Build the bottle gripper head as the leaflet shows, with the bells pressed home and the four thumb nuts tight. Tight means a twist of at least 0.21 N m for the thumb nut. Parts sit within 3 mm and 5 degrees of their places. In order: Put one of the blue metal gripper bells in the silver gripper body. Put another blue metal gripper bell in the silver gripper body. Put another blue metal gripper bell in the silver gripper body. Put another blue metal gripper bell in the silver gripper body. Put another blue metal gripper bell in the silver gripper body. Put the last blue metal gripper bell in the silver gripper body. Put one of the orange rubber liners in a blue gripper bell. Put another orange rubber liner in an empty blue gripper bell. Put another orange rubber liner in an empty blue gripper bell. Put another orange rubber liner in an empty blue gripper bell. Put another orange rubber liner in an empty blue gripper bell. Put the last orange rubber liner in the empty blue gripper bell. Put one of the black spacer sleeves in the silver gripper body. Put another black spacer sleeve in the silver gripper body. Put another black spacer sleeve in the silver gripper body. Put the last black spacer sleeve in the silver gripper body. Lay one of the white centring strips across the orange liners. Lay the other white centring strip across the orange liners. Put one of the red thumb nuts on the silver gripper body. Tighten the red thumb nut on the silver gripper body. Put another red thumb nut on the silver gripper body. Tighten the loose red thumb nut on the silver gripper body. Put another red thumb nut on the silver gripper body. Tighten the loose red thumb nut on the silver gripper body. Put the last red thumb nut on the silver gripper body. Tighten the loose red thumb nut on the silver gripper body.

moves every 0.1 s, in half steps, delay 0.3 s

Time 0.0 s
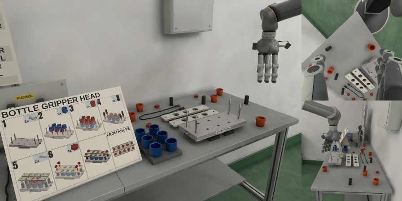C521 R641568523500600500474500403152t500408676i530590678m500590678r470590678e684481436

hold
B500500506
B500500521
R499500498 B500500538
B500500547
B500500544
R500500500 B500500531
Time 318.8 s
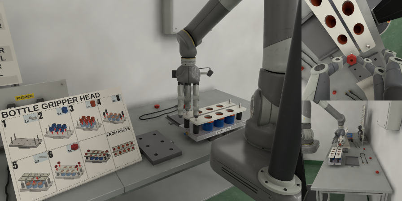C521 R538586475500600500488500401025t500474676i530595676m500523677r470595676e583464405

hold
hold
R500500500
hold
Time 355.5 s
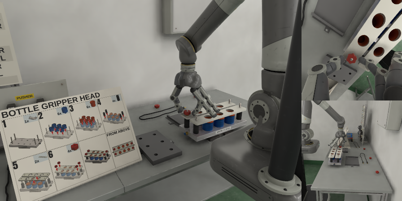C521 R537592475500600500593500464040t500467676i530621660m500531678r470625657e583464410

R500500500500406500500
R501500498500406500500
R500500500500406500500
R500498500500406500500
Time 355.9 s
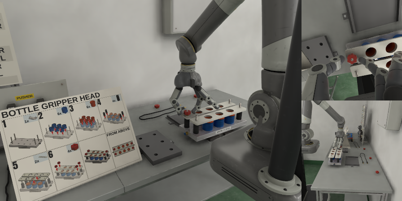C521 R537592475500600500594500535040t500467676i530621660m500531678r470625657e583464410

R502498501500406500500
R503500500500406500500
R503500500500406500500
R500500500500406500500
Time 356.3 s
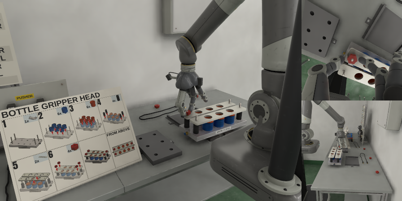C521 R538592475500600500547500588040t500467676i530621660m500531678r470625657e583464409

R500500500500406500500
R500500500498406499500
R500500500498408499500
R499500502500408500500
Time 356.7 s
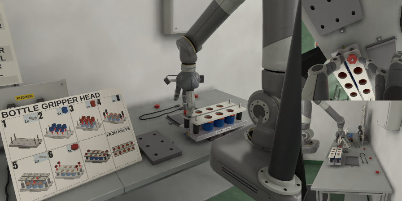C521 R538592475500600500476500597040t500467676i530621660m500531678r470625657e583464409

R500500500500406500500
R501498498500406500500
R500498500500406500500
R502500501500406500500
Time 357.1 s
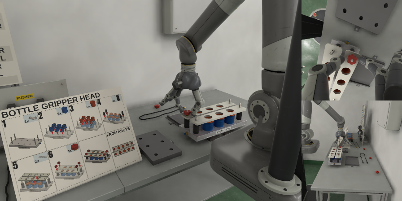C521 R538592475500600500418500557040t500467676i530621660m500531678r470625657e583464409

R502500501500406500500
R500500500500406500500
R500500500500408500500
R500502500498408499500
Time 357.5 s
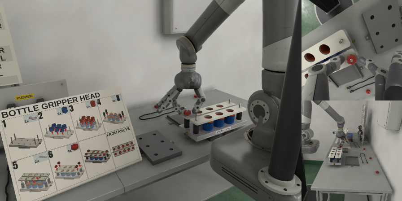C521 R538592475500600500401500487040t500467676i530621660m500531678r470625657e583464409

R499504502500406500500
R499504502500420500500
R500502500500440500500
R500500500500464500500
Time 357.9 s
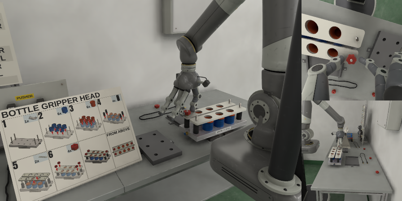C521 R537592475500600500441500419040t500467676i530621660m500531678r470625657e583464410

R500500500500486500500
hold
Rt500502500i500503497m500498500
Rt500505500m500495500
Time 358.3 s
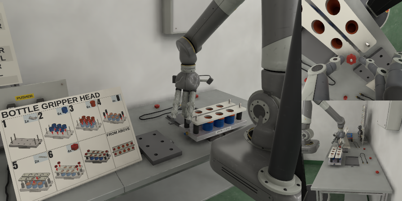C521 R537593475500600500468500405040t500467676i530621660m500531678r470625657e583464410

Rt500505500m500495500
Rt500505500m500495500
Rt500505500m500495500
Rt500501500m500495500
Rt500499500m500495500
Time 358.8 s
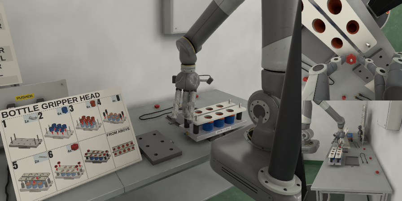C521 R537593475500600500468500405032t500471676i530621661m500526678r470625657e583464410

Rt500505499m500494498
Rt500511497i500500499m500487495r500496503
R502500501t500516495i500496503m500480492r500492507
Ri500493505r500493506
Rt500515495i500495504m500479492r500492506
Ri500497502r500492506
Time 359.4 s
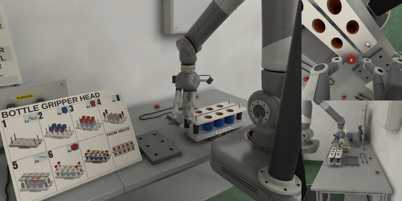C521 R537593475500600500468500405025t500473676i530616664m500522678r470621660e583464410

Rr500492505
Ri500499501r500492505
Ri500497502r500493505
R501498498500520500500i500496502r500492505
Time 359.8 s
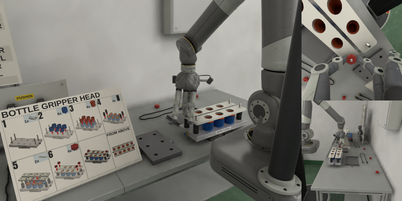C521 R537593475500600500468500405025t500474676i530609669m500522678r470612667e583464410

R501498498500550500500i500498501r500496502
R501500498500566500500i500498501r500501499
R501500498500568500500i500496502r500499500
R501500498500568500500
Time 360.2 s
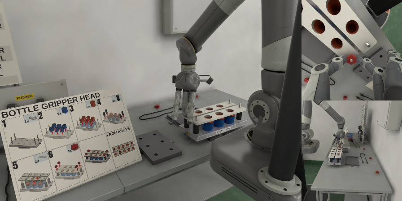C521 R537593475500600500457500410025t500474676i530605672m500522678r470603673e583464410

R498500499500568500500i500496502r500496502
R500498497500548500500i500496502r500496502
R501498498500520500500
hold
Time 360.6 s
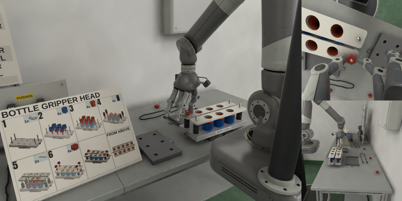C521 R537593475500600500418500443025t500474676i530602673m500522678r470601674e583464410

Ri500497501r500498501
hold
R500500497500520500500
R501500498498548499500i500498501r500499500
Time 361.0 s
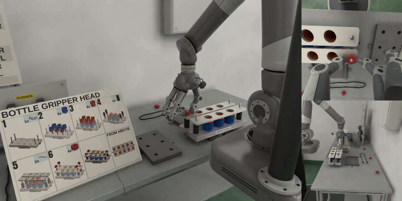C521 R537593475500600500410500456025t500474676i530598675m500522678r470598675e583464410

R501498498498564499500
R500498497500570500500r500498500
R501498496500570500500
R501498496500568500500
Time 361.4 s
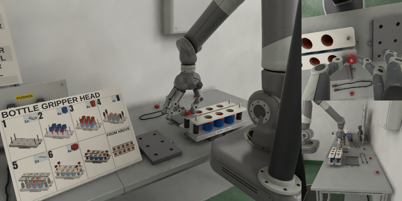C521 R537593475500600500401500485025t500474676i530595676m500522678r470596676e583464410

R500498497500548500500
R501498496500520500500
hold
hold
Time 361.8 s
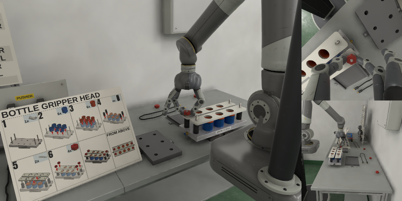C521 R538593475500600500405500531025t500474676i530595676m500522678r470594676e583464410

R501498496500528500500
R501498496498558499500
R501498496498568499500
R501498496500568500500
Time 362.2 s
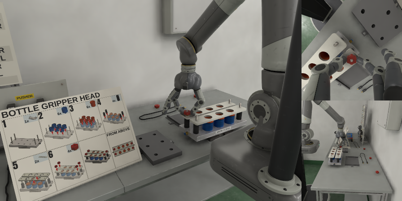C521 R538593475500600500408500540025t500474676i530595676m500523678r470594676e583464409

R501498496500568500500
R501498496500564500500
R501498496500540500500
R501498496500514500500
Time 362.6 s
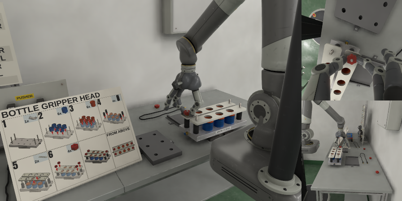C521 R538593475500600500440500580025t500475676i530595676m500523678r470594676e583464410

hold
R500498497
R500498497498506499500
R500498497498530499500
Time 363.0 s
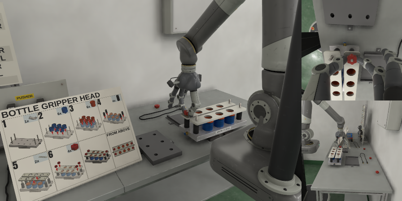C521 R538593475500600500455499590025t500475676i530595676m500523678r470594676e583464409

R500498497500554500500
R500498497500566500500
R500498497500564500500
R500498497499540502500
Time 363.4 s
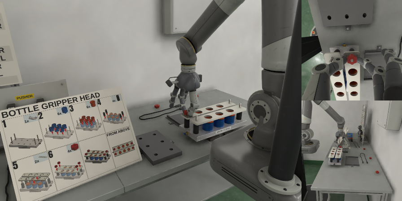C521 R538593475500600500476500597025t500475676i530595676m500523678r470594676e583464409

R500498497499514502500
R500498497498504499500
hold
R500498497500500500500
